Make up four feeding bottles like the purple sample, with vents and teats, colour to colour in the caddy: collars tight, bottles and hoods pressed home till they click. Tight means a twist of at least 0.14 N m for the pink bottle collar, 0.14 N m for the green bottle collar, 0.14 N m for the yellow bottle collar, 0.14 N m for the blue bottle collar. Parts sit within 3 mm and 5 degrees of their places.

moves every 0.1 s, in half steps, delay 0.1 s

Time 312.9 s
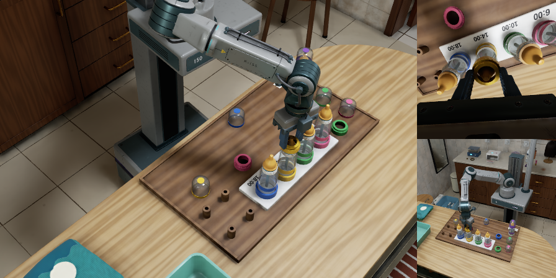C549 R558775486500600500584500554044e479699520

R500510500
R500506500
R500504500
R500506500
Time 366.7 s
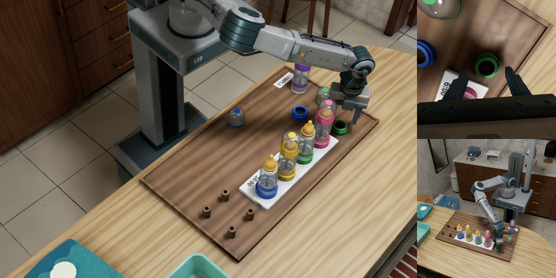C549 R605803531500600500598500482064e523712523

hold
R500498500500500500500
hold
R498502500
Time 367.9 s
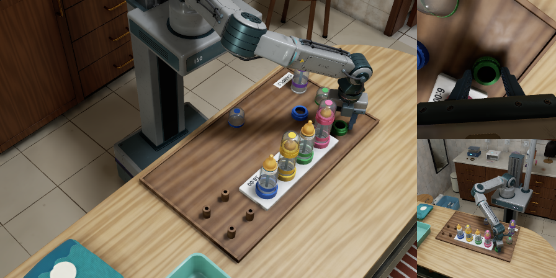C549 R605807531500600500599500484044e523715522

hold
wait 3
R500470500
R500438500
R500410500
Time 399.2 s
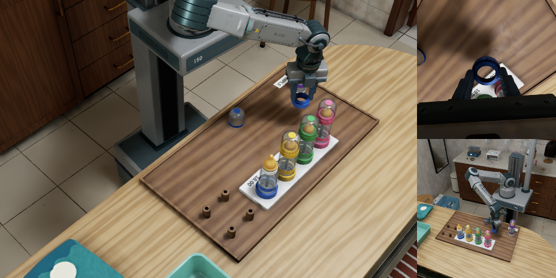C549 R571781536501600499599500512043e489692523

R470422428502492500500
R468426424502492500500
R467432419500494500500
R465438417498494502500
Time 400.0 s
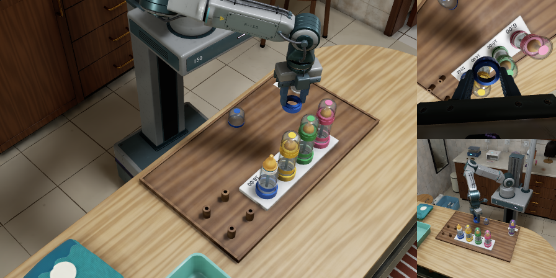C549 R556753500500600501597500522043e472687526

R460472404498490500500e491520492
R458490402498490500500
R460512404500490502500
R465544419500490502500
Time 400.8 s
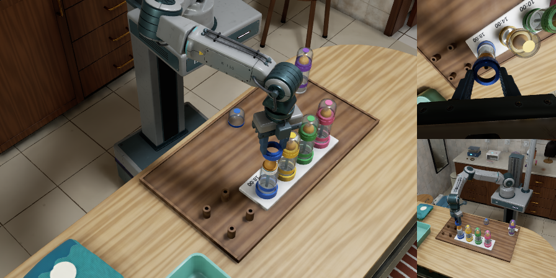C549 R544768470500600501594500535043e472702520

R502544502e502504498
R500520502
R500506500500500500500
hold
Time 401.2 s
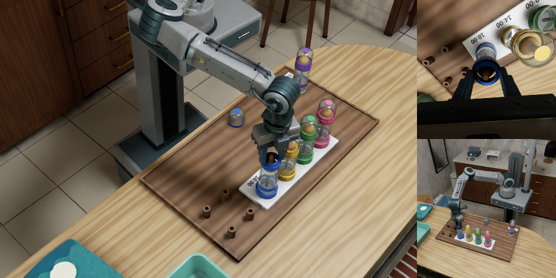C549 R544774470500600500594500535043e472703520

R500500500
R500502500
R498508500
R500514502
R500516502
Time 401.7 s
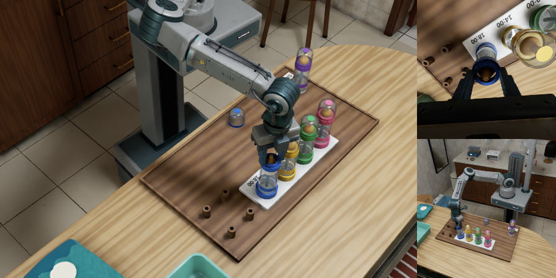C549 R544776470500600500594500535043e472704520

R500512500
hold
hold
R500502500
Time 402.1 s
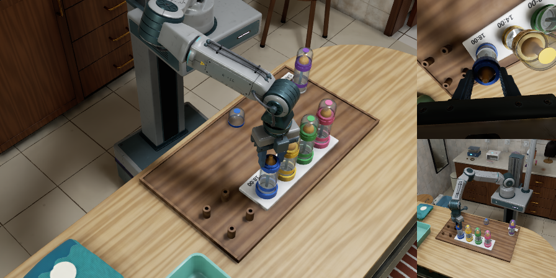C549 R544776470499600500594501535043e472704520

R500494500
R500488500
R500486500
R500492500
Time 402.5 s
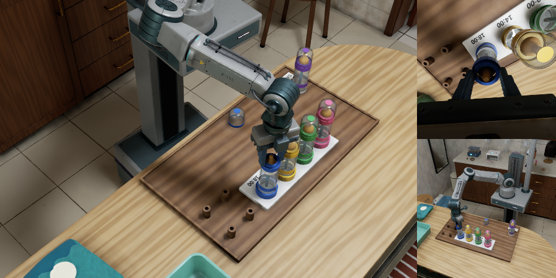C549 R544774470500600500594500535043e472703520

hold
hold
R500502500
R500504500
R500510502
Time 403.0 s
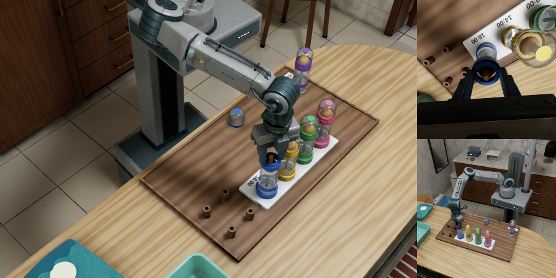C549 R544774470500600500594500535043e472703520

R500514502
R500512500
R500508500
R500506500
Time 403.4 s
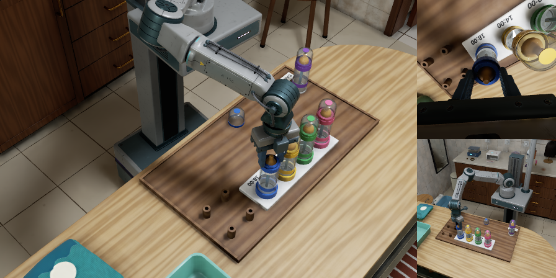C549 R544777470500600500594500535043e472704520

hold
hold
R500498500
R500496500
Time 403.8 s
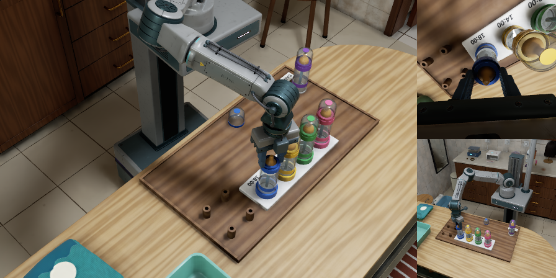C549 R544777470500600500594500535043e472704520

R500496500
hold
R500502500
R500506500
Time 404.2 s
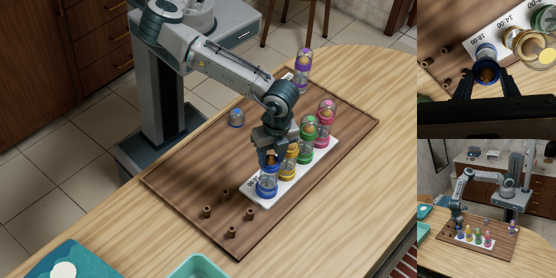C549 R544776470500600500594500535043e472704520

R500506500
hold
hold
R500508500500538500500
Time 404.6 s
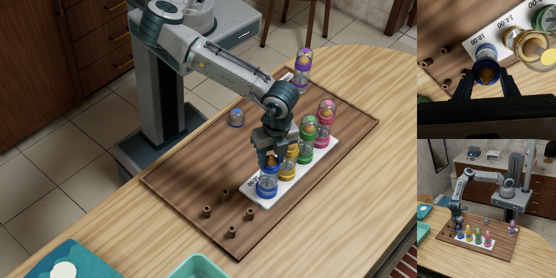C549 R544777470500600500594500535043e472705520

R500516500500578500500
R500516500500602500500
R500520500500612500500
R500524500502616500500
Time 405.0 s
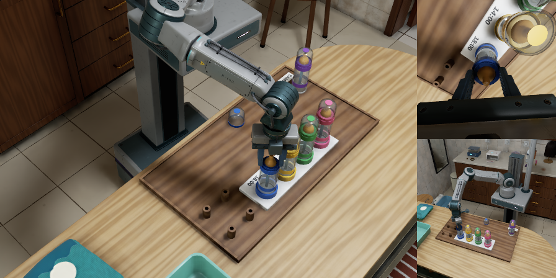C549 R544778470500600499597500477043e473701520

R500526500502616500500
R500526500500616500500
R500526498500616500500
R500526498500616500500
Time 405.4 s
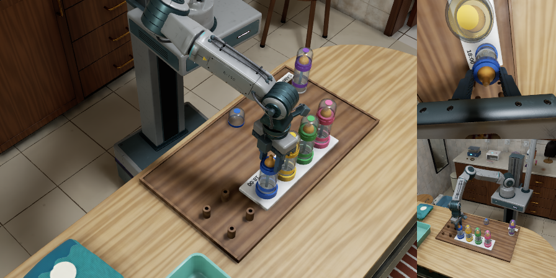C549 R544778470500600500546500411043e476697521

R500526498500618500500
R500524498500618500500e521478506
R500520498500616500500
R500516498500616500500
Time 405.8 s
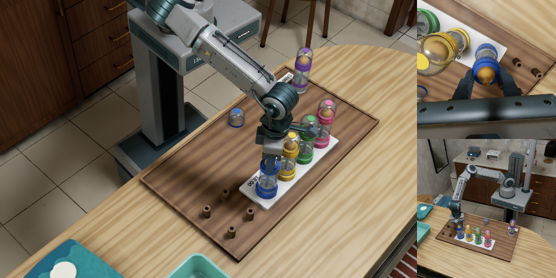C549 R544779470500600500462500408043e480691523

R500512498500616500500e515488505
R500510498500616500500e510494502
R500506498500618500500e502500498
R500506498500618500500
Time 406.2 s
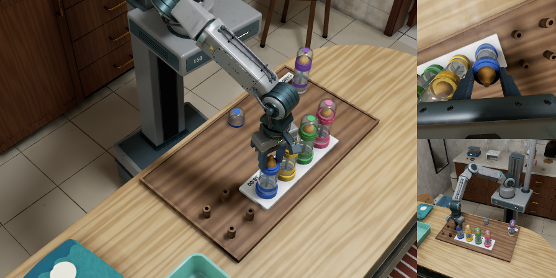C549 R544779471500600500405500469043e482689524

R500506498500616500500e500504498
R500506498500616500500e496506497
R498506500500616500500e498502500
R500506500500616500500e498502500
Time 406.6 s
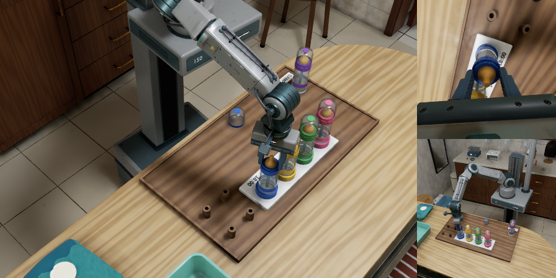C549 R544779470500600500415500553043e482689524

R500504500500616500500
R498504500500612500500e500500500
R498504500500606500500
R498500500498584500500
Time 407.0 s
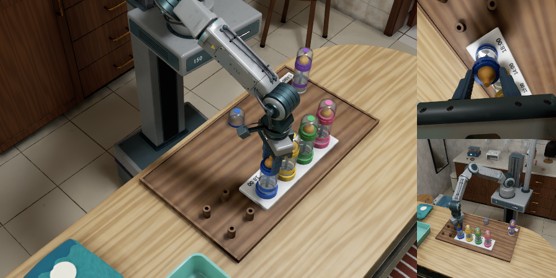C549 R544779470500600500483500599043e483688525

R500498500498560500512
R500498498500532500500
R500498498500510500500
hold
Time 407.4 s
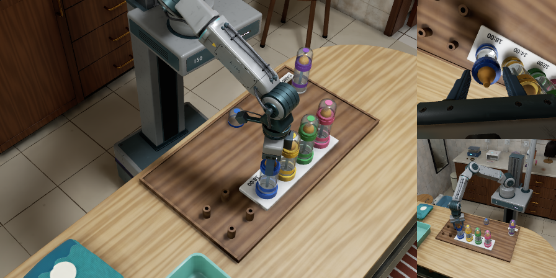C549 R544779470500600500521500598055e484686526

R500500502500494500500
R500498500500462500500
R500498500500426502500
R500498500500402500500
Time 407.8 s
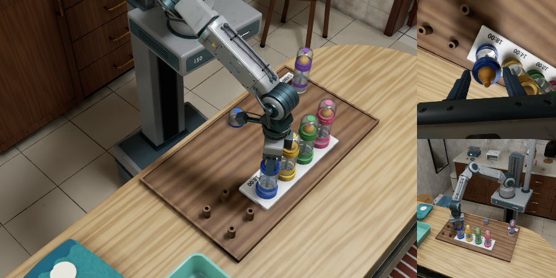C549 R544779470500600500502500600055e483688525

R500500502500392500500
R500500500500388500500
R502500500500388500500
R500502500500388500500
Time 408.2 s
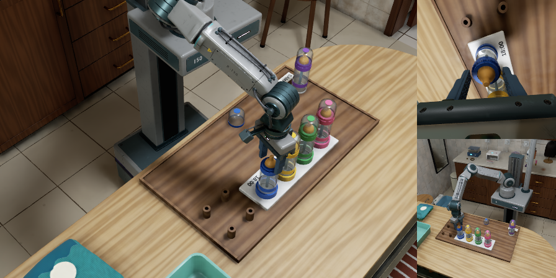C549 R544778470500600500429500570055e478693523

R500502500500386500500
R500500500500386500500
R500500500500388500500
R500500502500388500500
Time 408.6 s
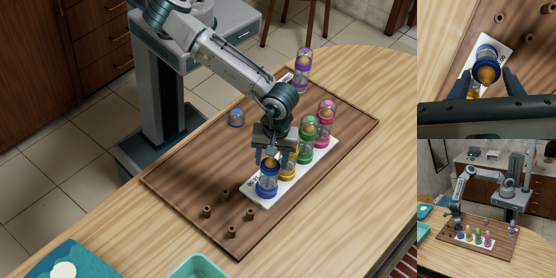C549 R544778470500600500400500493055e475698521

R500502500500388500500
R500502500500386502500
R500500500500386502500
R502500502500388500500e498504500
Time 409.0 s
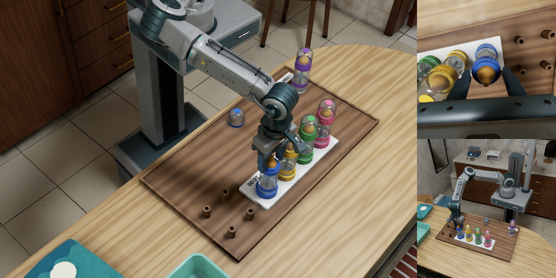C549 R544778470500600500439500421055e473703520

R500500500500388500500
R500498500500386500500e502496500
R500500500500386500500e502496500
R500500500500386500500
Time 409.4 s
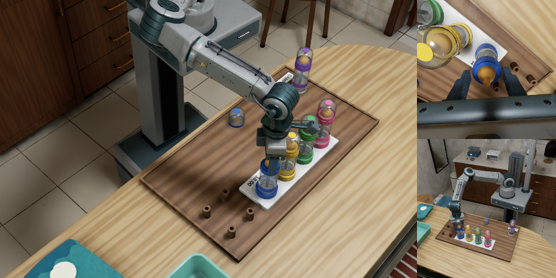C549 R544778470500600500519500402055e473703520

R500502500500388500500e500500500
R500500500500388500500
R502498502500388500500e500500500
R500500500500400500500e504492503
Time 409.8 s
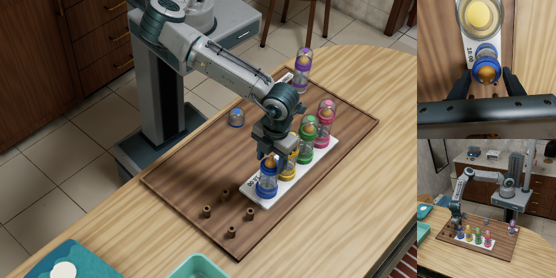C549 R544778470500600500586500450055e473704520

R500500500500416500500
R500500500500438500500
R500500500500460500478
R500500500500482500500
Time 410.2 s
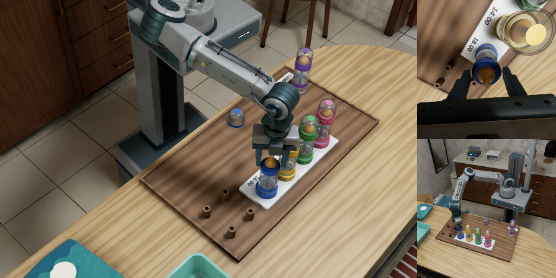C549 R544778470500600500600500504055e473704520

hold
R500500500500500500500
hold
hold
R500506500500538500500
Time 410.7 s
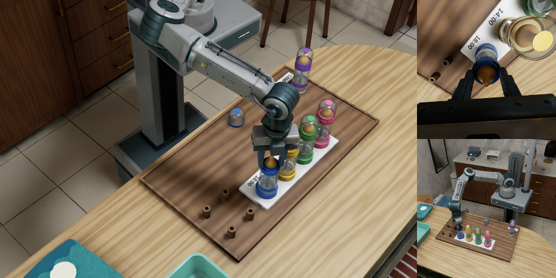C549 R544778470500600500600500508044e473704520

R500510500500576500500
R498516500500598500500
R498522500500608500500
R498524500500612500500
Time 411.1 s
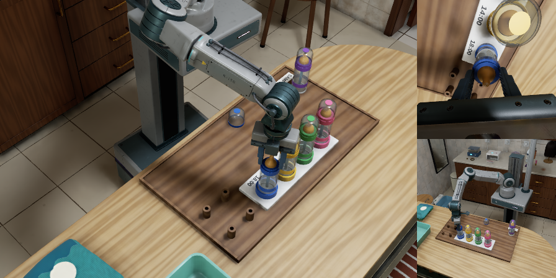C549 R544779470500600500589500454044e474701520

R498528500500612500500e513482504
R498528500502614500500
R498526500502614500500
R498524500502614500500
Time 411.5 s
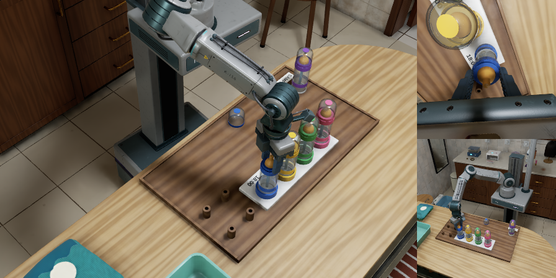C549 R544779470500600500525500403044e477695522

R498520500500614500500
R498518500500614500500
R498516500500612500500
R498514500500612500500
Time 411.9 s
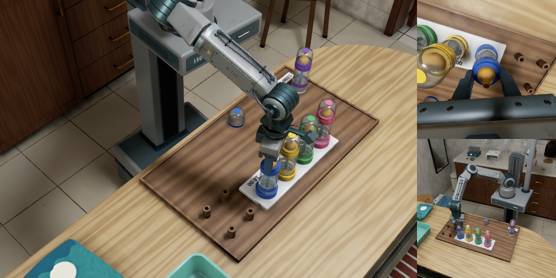C549 R544779470501600500445500417044e480691524

R498514500502614500500e514492502
R498514500502614500500e506502499
R498514500502614500500e502504498
R498514500500614500500e497508495
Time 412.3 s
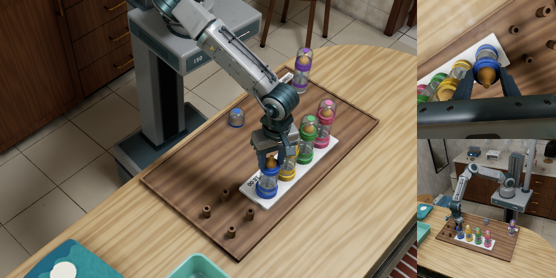C549 R544779470500600500401500485044e482689524

R498514500500610500500e499506496
R498514500500596500500e497510495
R498514500500580500500e498506498
R498514500500564498500
